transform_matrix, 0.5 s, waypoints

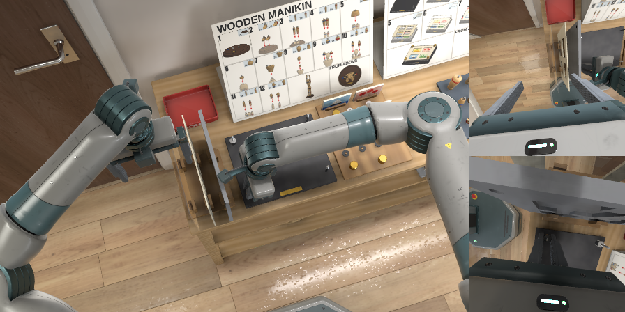R 558 59 45, 0 13 -99, 100 0 0, 17. L 592 249 300, 0 0 -100, 1 -100 0, 128. Base. Camera 218 136 1233, 35 -5 -94, -28 -96 -5
right matrix: -0.002 1.000 0.000 0.558 0.991 0.002 0.134 0.059 0.134 0.000 -0.991 0.045; gripper: 0.017
left matrix: 1.000 0.008 0.000 0.592 0.008 -1.000 0.005 0.249 0.000 -0.005 -1.000 0.300; gripper: 0.128
base: 0.000 0.000 0.000

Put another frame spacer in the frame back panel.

right matrix: -0.002 1.000 0.000 0.558 0.991 0.001 0.133 0.059 0.133 0.000 -0.991 0.030; gripper: 0.000
left matrix: 1.000 0.008 -0.001 0.592 0.008 -1.000 0.006 0.249 -0.001 -0.006 -1.000 0.299
base: 0.000 0.000 0.001
